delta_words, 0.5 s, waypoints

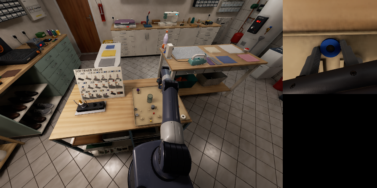R 217 736 752, -1 100 3, 92 0 39, 41. Base. Head -8 49. Camera 754, 0 75 66, 100 0 0

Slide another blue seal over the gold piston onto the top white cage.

R left 1 up 15 tipaway 0 close 11 B500500500 E499500
